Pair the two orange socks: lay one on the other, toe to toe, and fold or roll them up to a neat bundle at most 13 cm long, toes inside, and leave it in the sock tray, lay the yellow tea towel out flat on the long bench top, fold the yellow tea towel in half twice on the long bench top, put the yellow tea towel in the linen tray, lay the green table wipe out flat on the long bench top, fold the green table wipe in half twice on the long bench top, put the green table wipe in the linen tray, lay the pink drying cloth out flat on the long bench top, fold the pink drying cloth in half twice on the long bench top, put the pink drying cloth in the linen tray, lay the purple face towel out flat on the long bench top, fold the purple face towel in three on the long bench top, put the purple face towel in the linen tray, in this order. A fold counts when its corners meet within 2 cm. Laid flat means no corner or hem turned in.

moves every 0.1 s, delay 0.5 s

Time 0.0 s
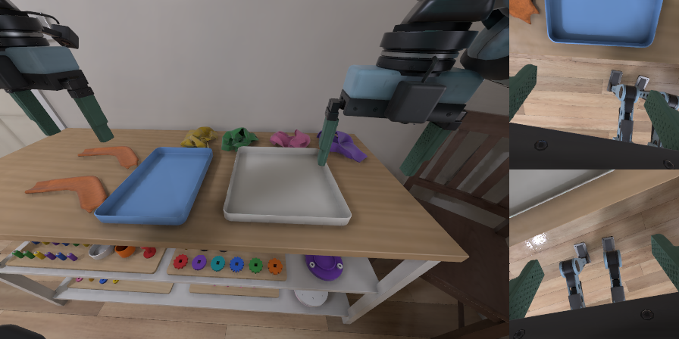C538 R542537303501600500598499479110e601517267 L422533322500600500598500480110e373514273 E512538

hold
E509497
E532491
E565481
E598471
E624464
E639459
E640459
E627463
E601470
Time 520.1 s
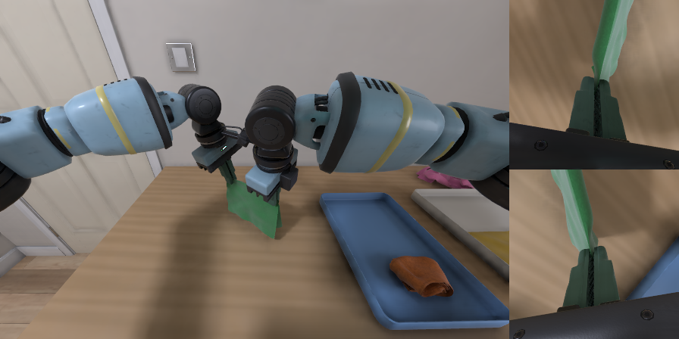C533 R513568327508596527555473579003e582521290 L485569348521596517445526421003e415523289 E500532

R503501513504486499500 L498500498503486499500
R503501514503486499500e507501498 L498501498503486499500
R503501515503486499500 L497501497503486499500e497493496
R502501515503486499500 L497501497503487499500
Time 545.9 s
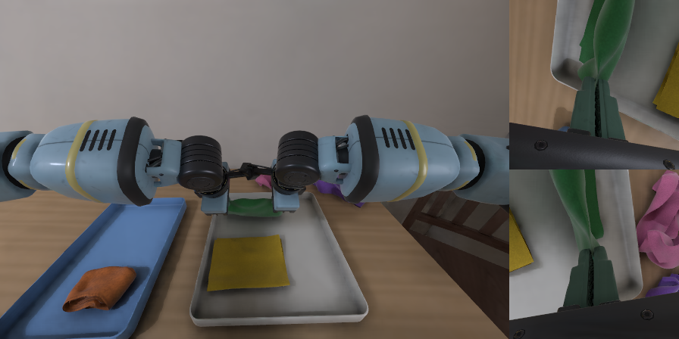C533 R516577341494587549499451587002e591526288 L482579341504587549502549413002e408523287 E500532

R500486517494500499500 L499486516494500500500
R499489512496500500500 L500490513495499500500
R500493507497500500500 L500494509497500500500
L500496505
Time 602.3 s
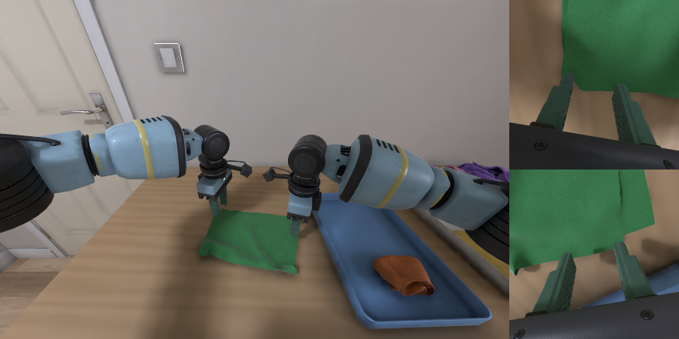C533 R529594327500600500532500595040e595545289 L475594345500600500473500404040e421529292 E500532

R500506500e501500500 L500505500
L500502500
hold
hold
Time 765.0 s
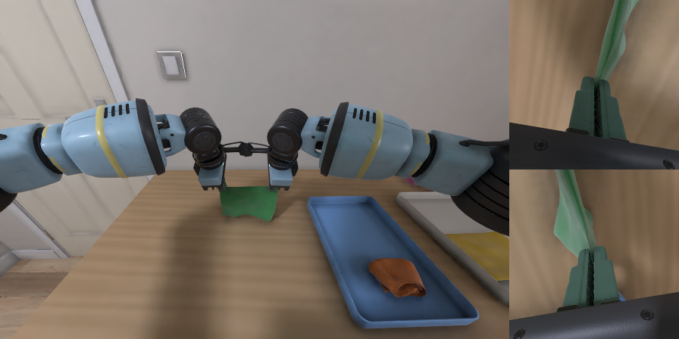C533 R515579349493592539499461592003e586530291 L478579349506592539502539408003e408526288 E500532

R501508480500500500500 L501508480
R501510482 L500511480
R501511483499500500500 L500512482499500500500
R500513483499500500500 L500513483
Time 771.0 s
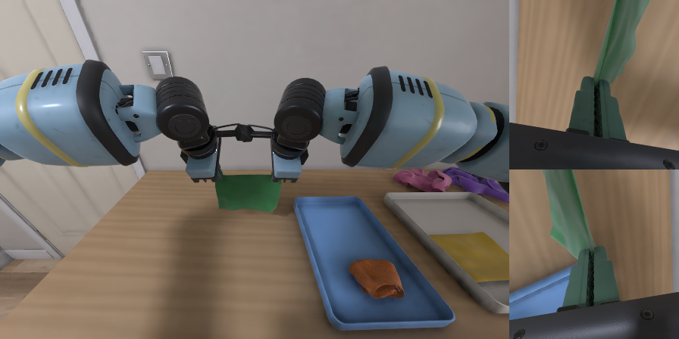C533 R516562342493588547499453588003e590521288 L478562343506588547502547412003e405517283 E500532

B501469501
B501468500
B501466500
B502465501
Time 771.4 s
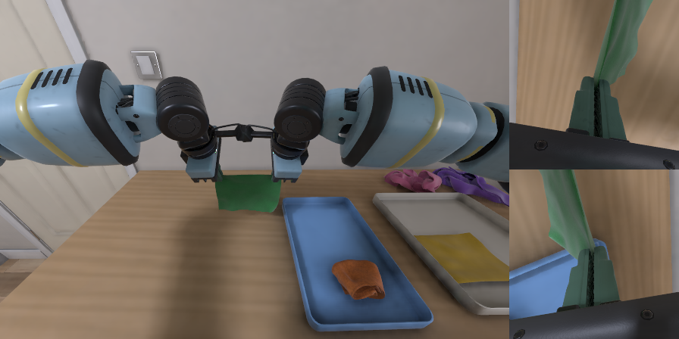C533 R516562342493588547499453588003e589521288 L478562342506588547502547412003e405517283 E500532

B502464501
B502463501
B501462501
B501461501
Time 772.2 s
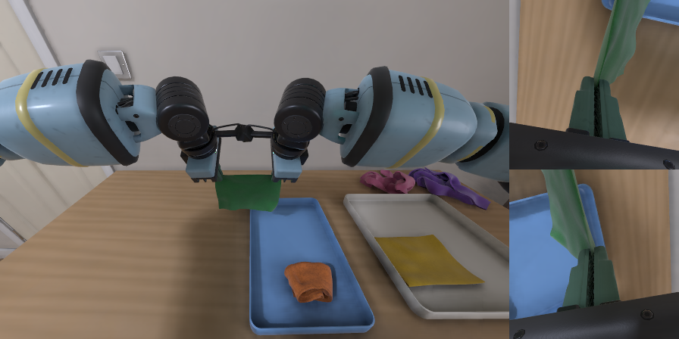C533 R516562342493588547499453588003e590521288 L478562343506588547502547412003e405517283 E500532

B502459500
B501459500
B501460501
B502460501
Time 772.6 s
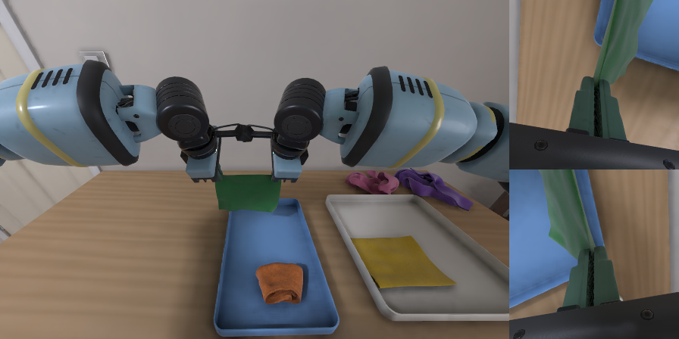C533 R516562342493588547499453588003e590521288 L478562343506588547502547412003e405517283 E500532

B502459501
B502459501
B501460501
B501461501
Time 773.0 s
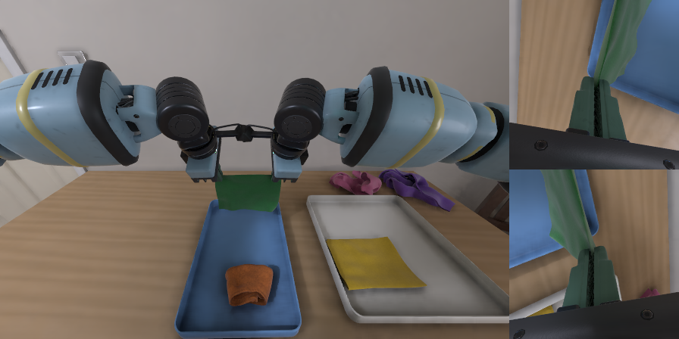C533 R516562342493588547499453588003e587521288 L478562343506588547502547412003e403517284 E500532

B502462501
B502463501
B501464501
B501464501
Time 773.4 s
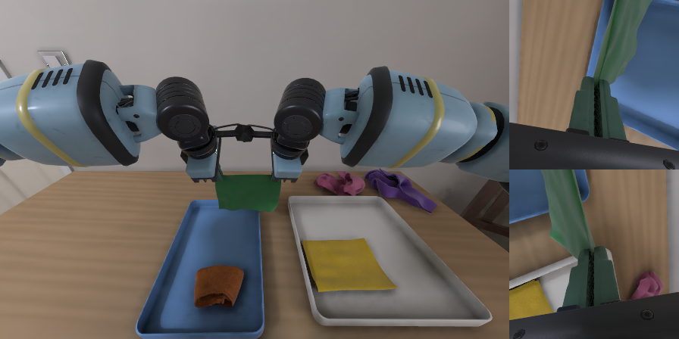C533 R515562342493588547499453588003e589521288 L478562343506588547502547412003e404517283 E500532

B501465500
B502467500
B502468501
B501469501
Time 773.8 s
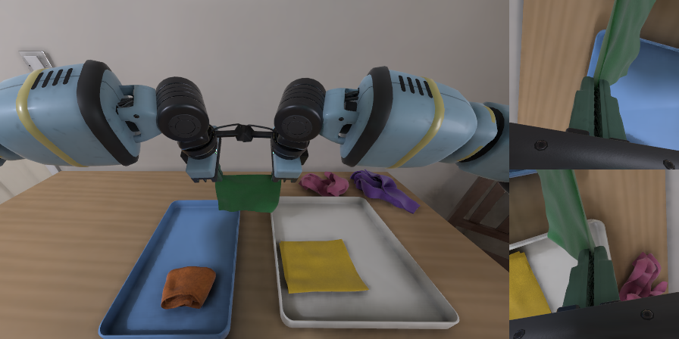C533 R516562342493588547499453588003e589521288 L478562343506588547502547412003e405517283 E500532

B501471501
B501472500
B501474500
B501476501
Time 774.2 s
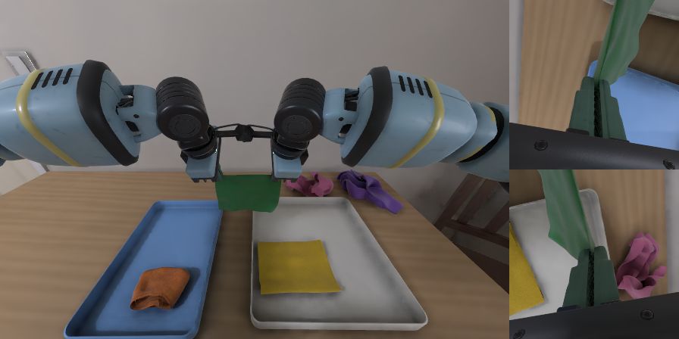C533 R516562342493588547499453588003e589521288 L478562343506588547502547412003e405517283 E500532

B501477501
B501479500
B501481500
B501483501
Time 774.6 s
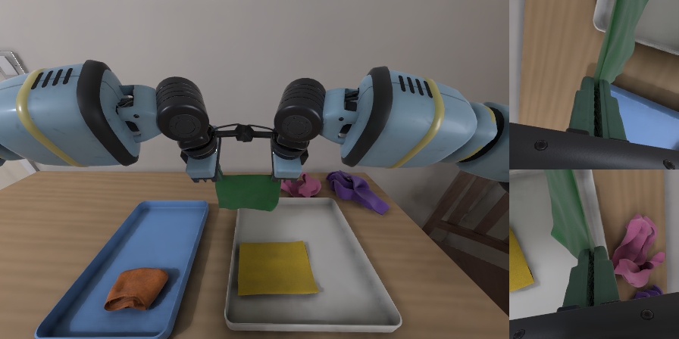C533 R515562342493588547499453588003e588521288 L478562343506588547502547412003e403517283 E500532

B500485501
B500487500
B500489500
B501491500
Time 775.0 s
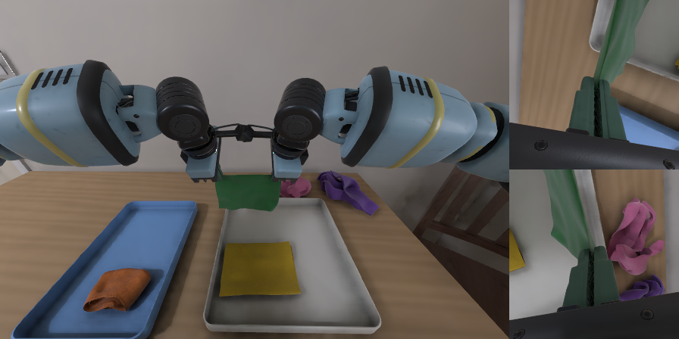C533 R515562342493588547499453588003e588521288 L478562343506588547502547412003e404517283 E500532

B501493500
B500495500
hold
hold
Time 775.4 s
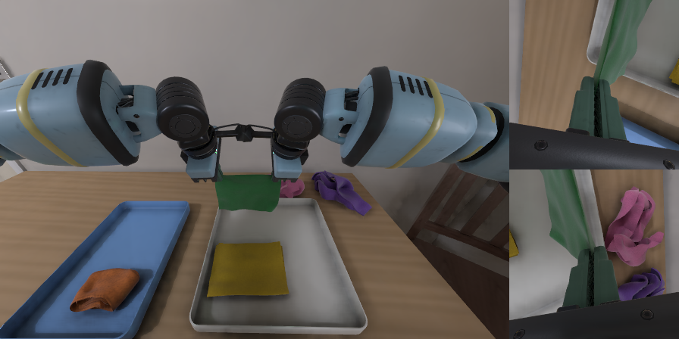C533 R516562342493588547499453588003e589521288 L478562343506588547502547412003e405517284 E500532

hold
hold
hold
hold
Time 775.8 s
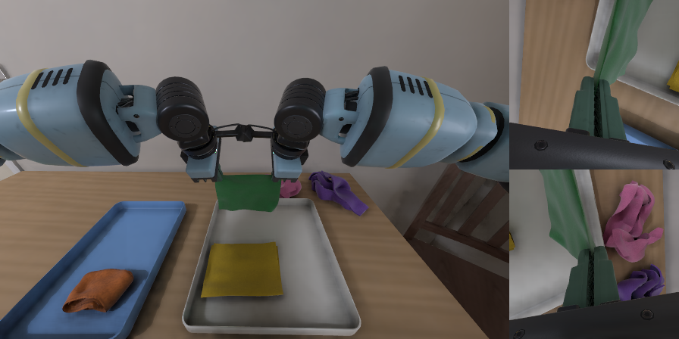C533 R515562342493588547499453588003e589521288 L478562343506588547502547412003e404517284 E500532

hold
hold
hold
hold
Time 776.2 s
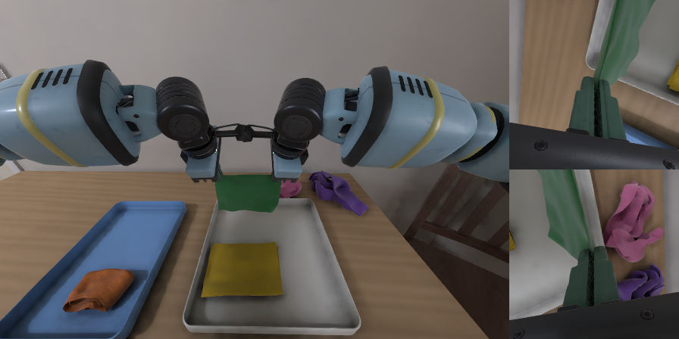C533 R516562342493588547499453588003e589521288 L478562343506588547502547412003e405517284 E500532

R501500505 L501500506
R502500511500501500500 L501501512500501500500
R502502516 L502503517
R501504518500501500500 L502505519500501500500
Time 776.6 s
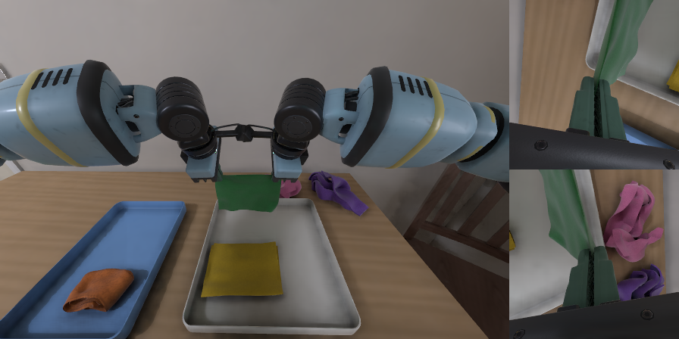C533 R516562342493588547499453588003e589521288 L478562343506588547502547412003e405517284 E500532

R500506519 L501508520
R500508518501501500500 L500509520501501500500
R501513516 L500513518
R501517513 L501515514
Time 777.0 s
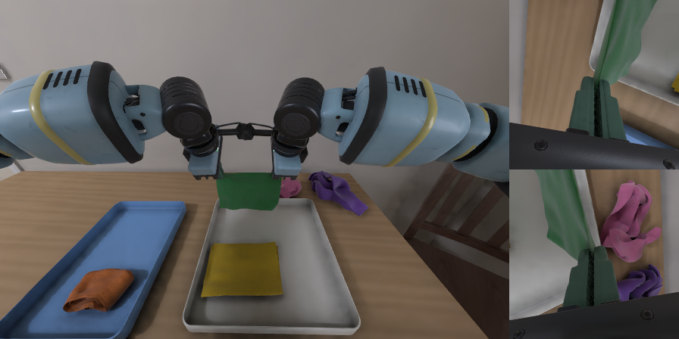C533 R516562347493588547500453588003e588522289 L479562348507588547501547412003e407518285 E500532

R500519509 L501519509e504507503
R500520505e499507502 L500520504
R500520499 L500520498
R500517493 L501518493
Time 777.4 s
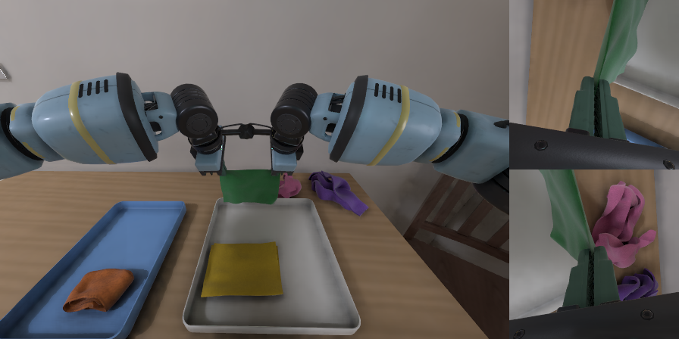C533 R516567355494588547501453588003e585525290 L479567356507588547500547412003e410522287 E500532

R501517486 L500517486
R500509482 L499509482
R500507479 L499507479
R499507479 L499508479501500500500
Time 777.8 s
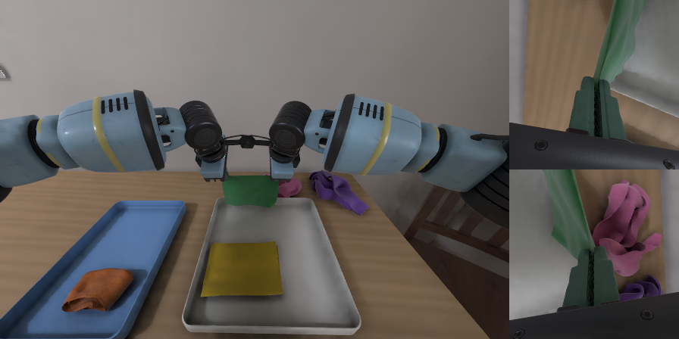C533 R516574356494588548501452588003e585529291 L479575358507588547500548412003e411524288 E500532

R499509480501500500500 L499510481
R500511481e507500498 L500511482501500500500
R500513482501500500500 L500512482501500500500
R500513483502500500500 L500514482502500500500
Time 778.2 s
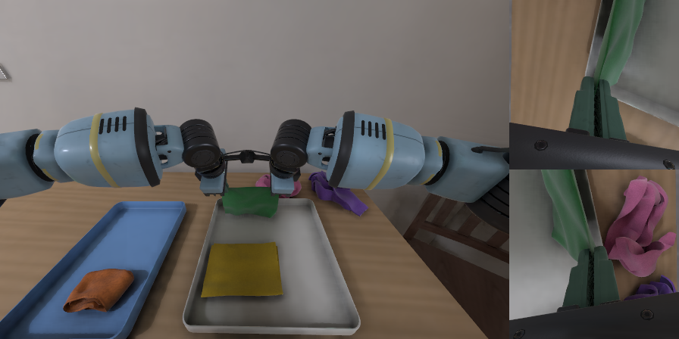C533 R516580349494588548501452588003e589531291 L479580350507588548500548412003e407526288 E500532

R500514485 L499515485
R500518486501500500500 L499517486501500500500e496504499
R499519487501500500500 L500517487502500500500
R499518487502500500500 L500518488
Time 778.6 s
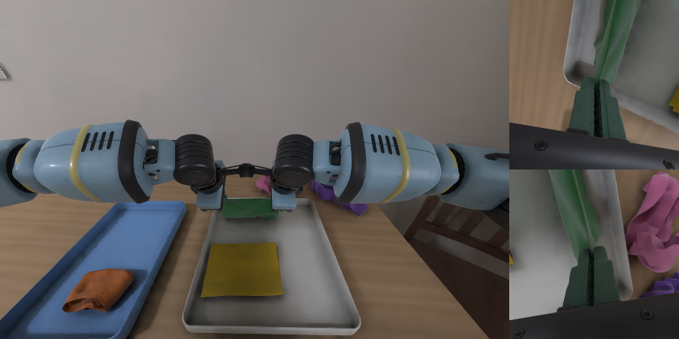C533 R516584340494587550501450587003e592531290 L479584341507587549500550413003e403527286 E500532

R500518489 L500519489501500500500
R500519490501500500500 L500519490501500500500
R500515493501500500500 L501515492
R500510495 L500510496501500500500
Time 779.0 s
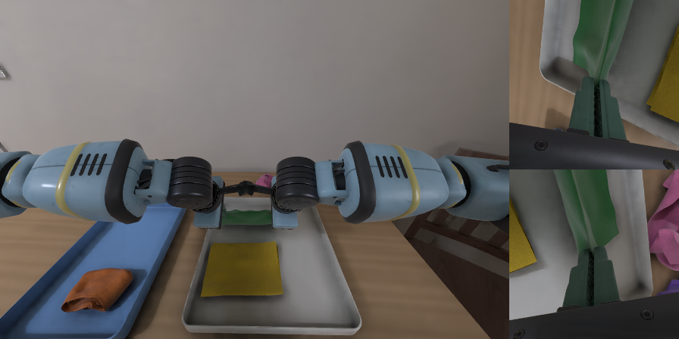C533 R516590334493586551501449586003e593534289 L479590335508585551500552414003e401529286 E500532

R500505498 L500506498
hold
hold
hold
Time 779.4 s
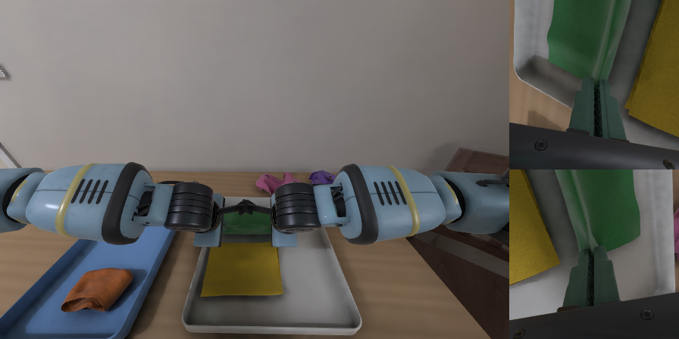C533 R516597330493584553501447585003e594538290 L479598331507585553500553415003e401533286 E500532

L500499499
R500500499 L500499497
R500499497 L500499496
R500499496 L500500496
R500499496 L500500495
R500500497 L500500495
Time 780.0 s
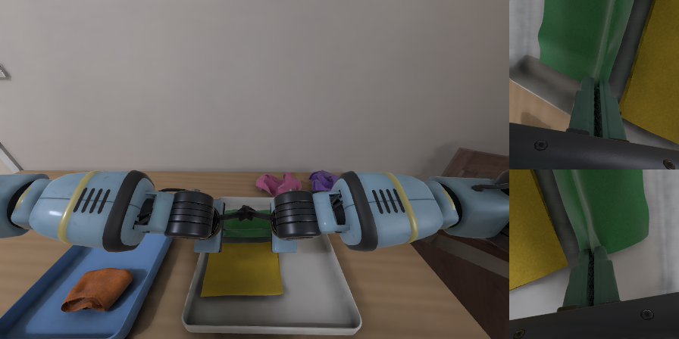C533 R516599330494585553501447585003e594539290 L479600331508585553500553415003e401534286 E500532

R499500498 L500499496
hold
L500500499
hold
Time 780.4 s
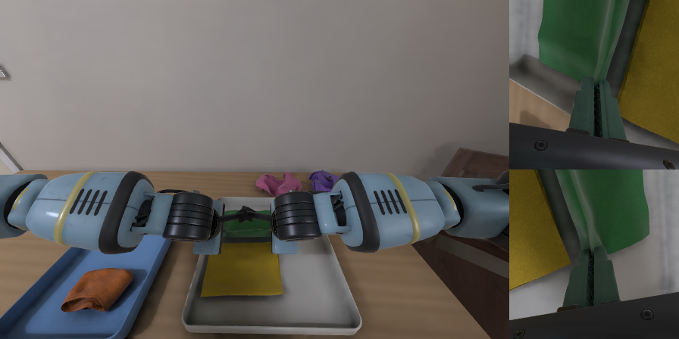C533 R516599328493584553501447585003e594539290 L479599329508584553500553415003e400534286 E500532

hold
hold
R500499498500500500514 L500499498500500500514
R501499496500500500522 L500499496500500500522
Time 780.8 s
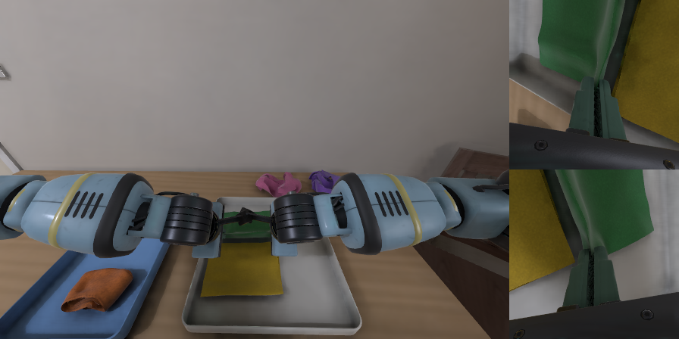C533 R516599328494584553501447585003e594539290 L479599327507584553500553415003e400534286 E500532

R501497496 L500498495
R501497496500500500515 L500497495500500500515
R500496495 L499496496
R500495496 L499496497
R500494497 L500494497
R500492497 L500492497
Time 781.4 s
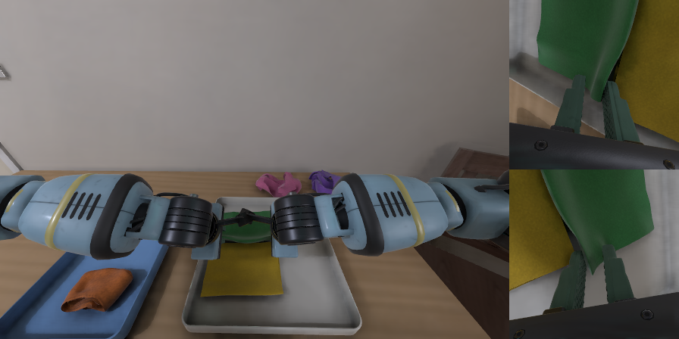C533 R516598326494584553501447585032e594539290 L479599326508584553500553415032e400534286 E500532

R499486498 L500486498
R500482499 L500481500
R506484500 L497483501
R512489502 L493488503499500501500
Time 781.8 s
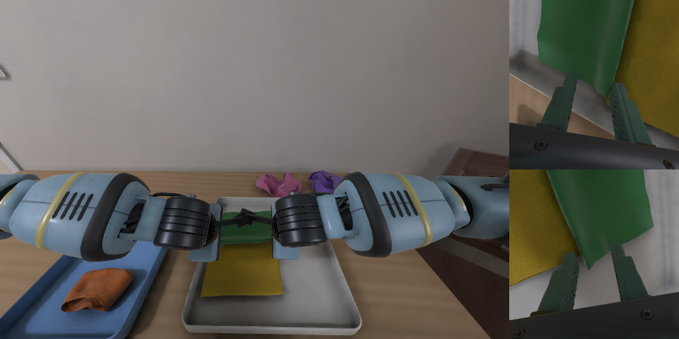C533 R516596325494584553502447585034e594537289 L478597324508584553500553415034e399533285 E500532

R516490504499501499500 L489489504
R519488504499501499506e514490492 L487488505499499501506e492491493
R521485504499501499500 L486487505499499501500
R522485503 L487486505
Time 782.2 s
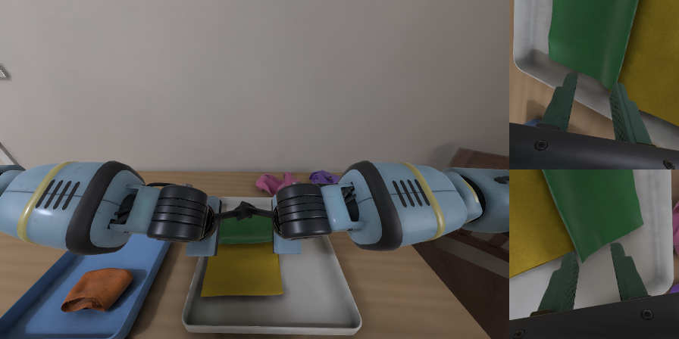C533 R518589324494584553501447585034e596534288 L478590324507585553500553415034e398530284 E500532

R522486504499500499500 L487486504499500501500
R521487505498500498500 L487486504
R516489504 L490489503499499501500
R511492502 L493493502499499501500
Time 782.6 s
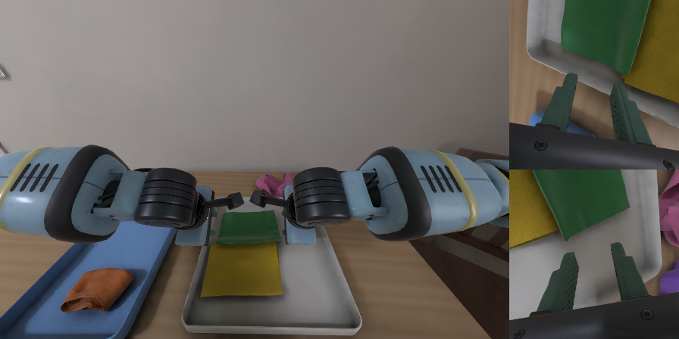C533 R526583326495585552502448585040e602531285 L472584326506585552500552414034e395526281 E500532

R506496501500501500500 L497496501
hold
hold
hold
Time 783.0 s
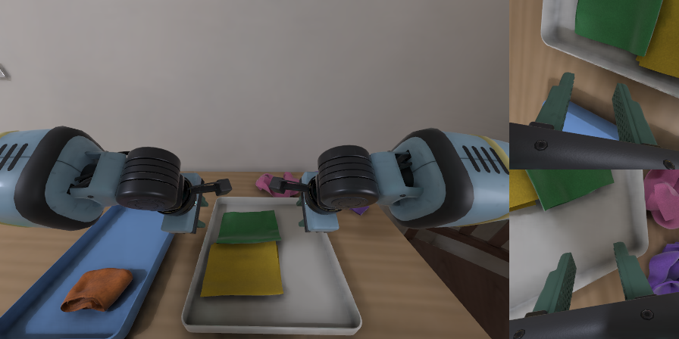C533 R534578327497586550501450586040e609529281 L467579328504586550500550414040e391524278 E500532

R503498508498500503500
R506496518496499506500
R509496526494499509500
R510497531492499512500
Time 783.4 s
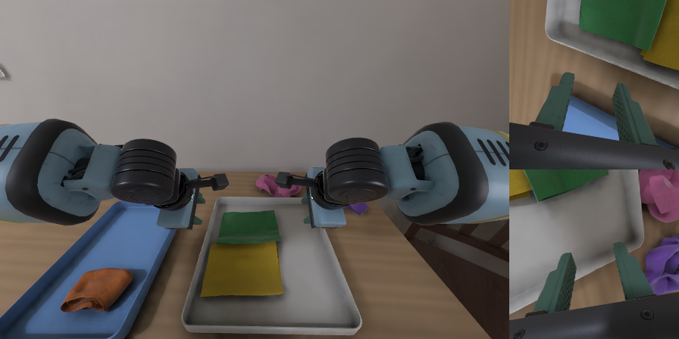C533 R535577327497586550502450586040e610528280 L467578328504586550499550414040e391524278 E500532

R509497534492499513500e504507499
R509498534492499513500
R507498534492499514500
R506499533491499514500
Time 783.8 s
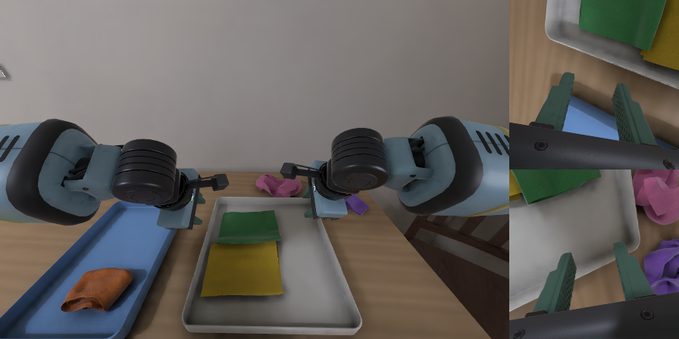C533 R537576334490589545505455589040e612530279 L467578328504586550499550414040e391524278 E500532

R506502531491500514500
R505504529492501514500
R505507528492501514500
R505509528492502514500
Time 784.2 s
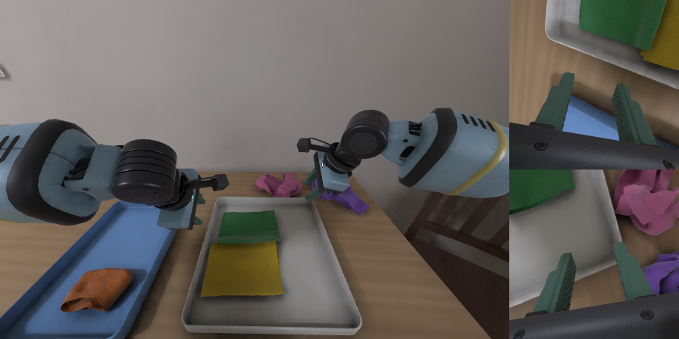C533 R541575349471590533511468594040e612535280 L467578328504586550499550414040e391524278 E500532

R504512527492502513500
R504513525492502512500
R503511519494502510500
R502509513496501507500
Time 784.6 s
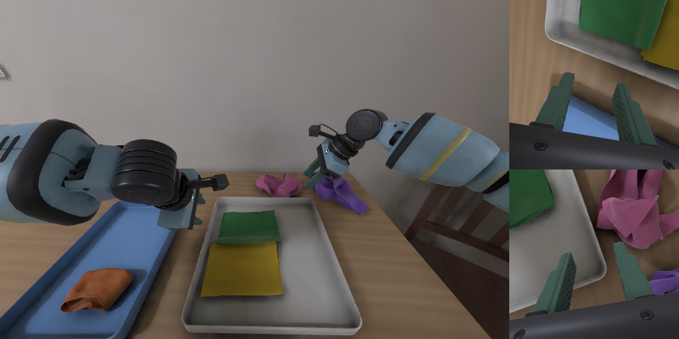C533 R543577362453585522516484597040e605541284 L467578328504586550499550414040e391524278 E500532

R501505507498501504500
hold
hold
R501503499
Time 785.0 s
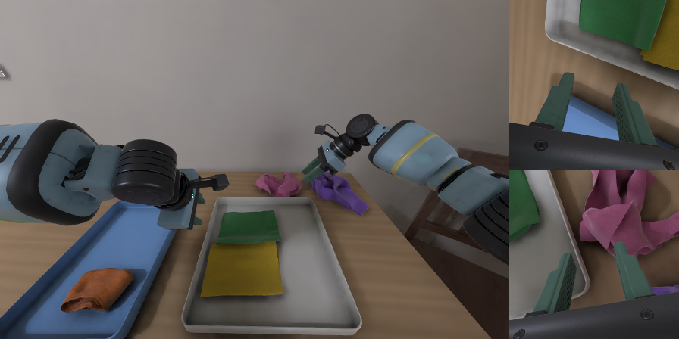C533 R545582372437577513520500598040e593546290 L467578328504586550499550414040e391524278 E500532

R501507498500500499497
R500510497
R499512496
R499514495e509505497
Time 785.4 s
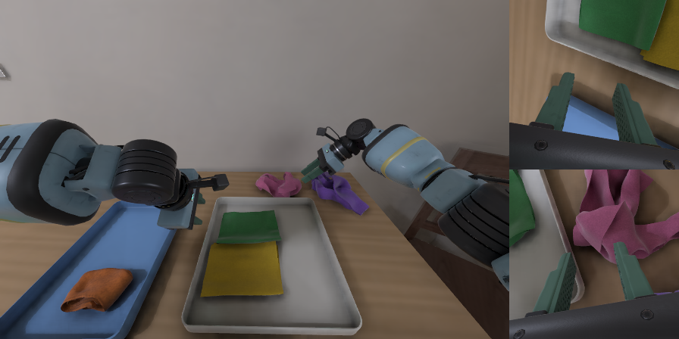C533 R545583373435575512521502598040e589547292 L467578328504586550499550414040e391524278 E500532

R499514496500500500494
R498513498
R496514499
R493512501
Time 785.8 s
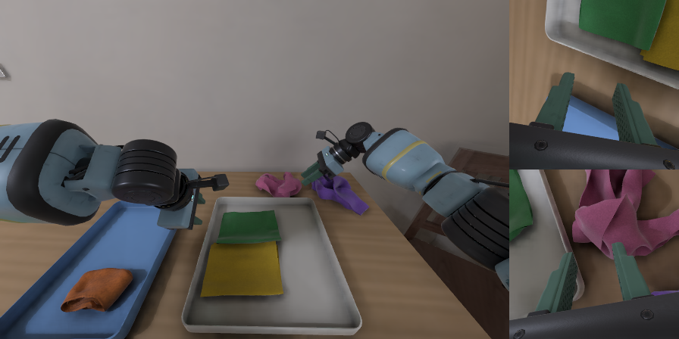C533 R544587372436576512521502598037e591549291 L467578328504586550499550414040e391524278 E500532

R490510502
R489508502
R489507502
R487506501
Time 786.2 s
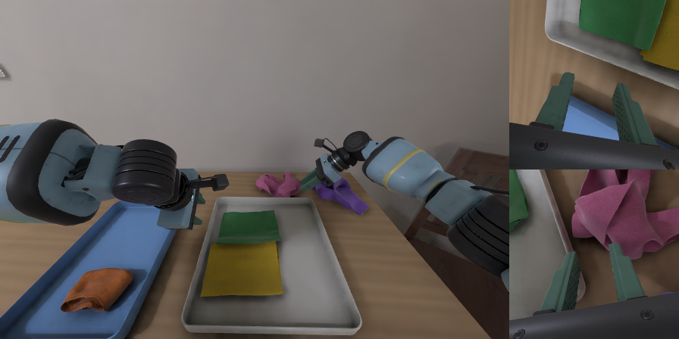C533 R544593371436576512521502598031e593552290 L467578328504586550499550414040e391524278 E500532

R487505501
R490503501
R493502500
R497501500
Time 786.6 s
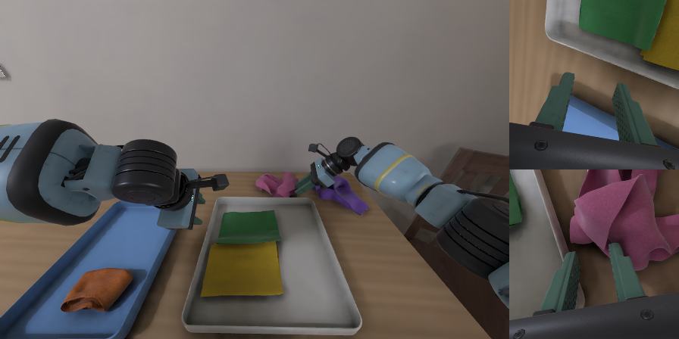C533 R539597372436576512521502598031e589554291 L467578328504586550499550414040e391524278 E500532

hold
hold
hold
R503499499
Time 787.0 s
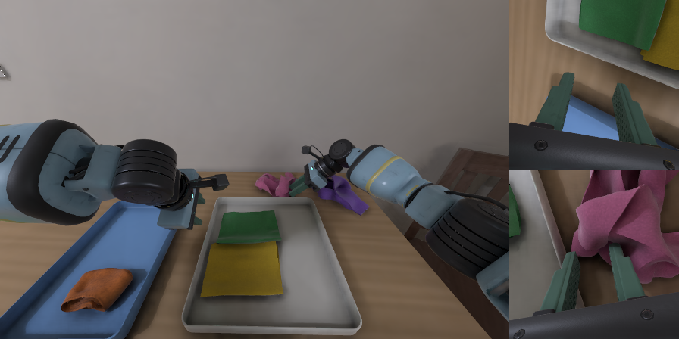C533 R535598372436576512521502598031e587555292 L467578328504586550499550414040e391524278 E500532

R506498499
R508498499
R507498500
R505498503
R504499505
R502499504
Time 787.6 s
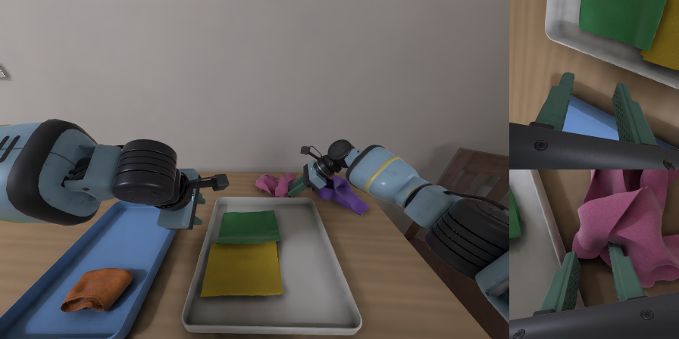C533 R535598372436576512521502598031e588555291 L467578328504586550499550414040e391524278 E500532

hold
R500500500
hold
hold
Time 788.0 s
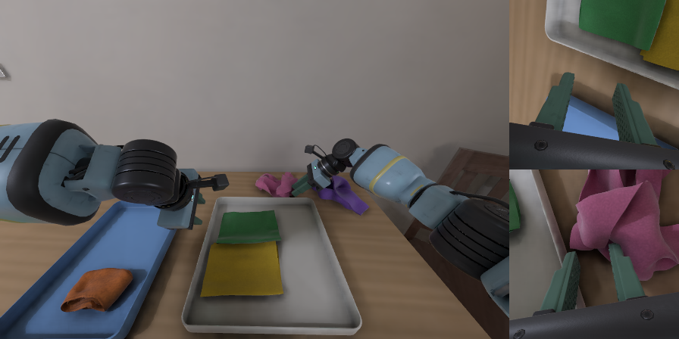C533 R538597373436576512521502598031e587554292 L467578328504586550499550414040e391524278 E500532

hold
R504499500
R508499500
R511498501
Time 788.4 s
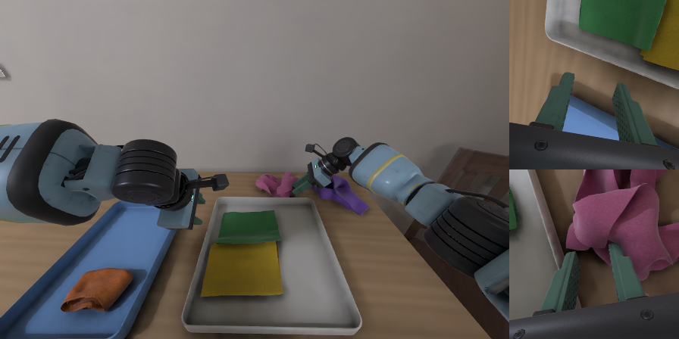C533 R538597373436576512521502598031e586554292 L467578328504586550499550414040e391524278 E500532

R510499500
R505499500
hold
hold
R500500500
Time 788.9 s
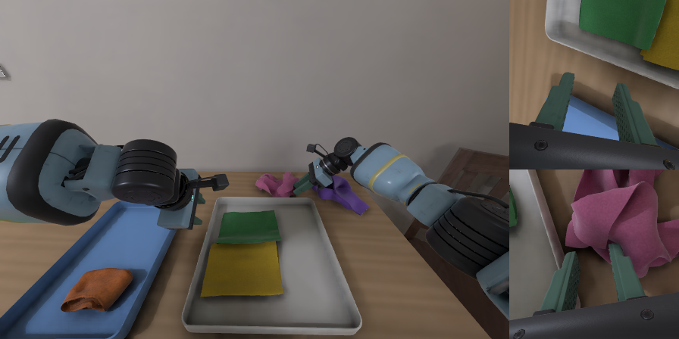C533 R541597373436576512521502598031e587554292 L467578328504586550499550414040e391524278 E500532

R500500500500500500504
R499502501
R497503502500500500504
R494505502
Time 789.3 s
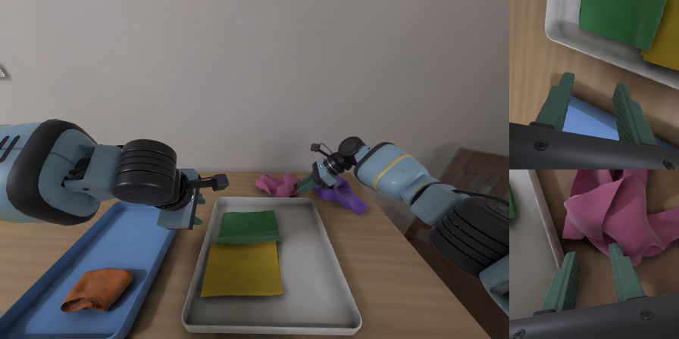C533 R543597373436576512521502598031e588554291 L467578328504586550499550414040e391524278 E500532

R493506502
R492506502
R492505502
R491504501
